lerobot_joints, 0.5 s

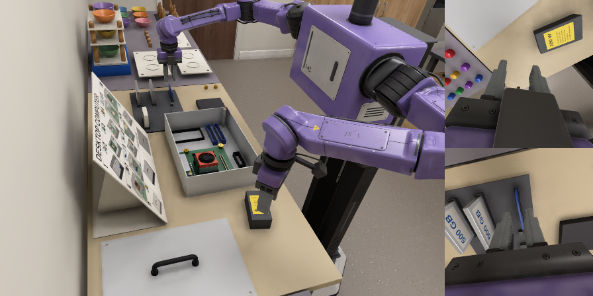R joints 61 77 109 86 -67 -96 -53, 485 -502 92, 0 0 -100, -100 0 0, 22. L joints 130 76 43 127 -59 -93 30, 400 300 171, 0 -1 -100, -71 -70 0, 40. Torso joints 787. Base. Camera 702 753 740, -28 -73 -62, -95 30 8
{"right_j1.pos": 60.6, "right_j2.pos": 76.8, "right_j3.pos": 108.8, "right_j4.pos": 85.9, "right_j5.pos": -66.7, "right_j6.pos": -95.6, "right_j7.pos": -52.6, "right_grip.pos": 24, "left_j1.pos": 130.0, "left_j2.pos": 75.6, "left_j3.pos": 43.4, "left_j4.pos": 126.8, "left_j5.pos": -58.8, "left_j6.pos": -93.4, "left_j7.pos": 29.5, "left_grip.pos": 42, "t1.pos": 786.6, "forward.pos": 0.0, "left.pos": 0.0, "turn_left.pos": 0.0}

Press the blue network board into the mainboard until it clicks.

{"right_j1.pos": 58.1, "right_j2.pos": 74.5, "right_j3.pos": 106.1, "right_j4.pos": 84.6, "right_j5.pos": -70.5, "right_j6.pos": -89.1, "right_j7.pos": -54.1, "right_grip.pos": 24, "left_j1.pos": 130.0, "left_j2.pos": 75.4, "left_j3.pos": 43.4, "left_j4.pos": 126.8, "left_j5.pos": -58.8, "left_j6.pos": -93.5, "left_j7.pos": 29.6, "left_grip.pos": 42, "t1.pos": 786.6, "forward.pos": 0.0, "left.pos": 0.0, "turn_left.pos": 0.0}
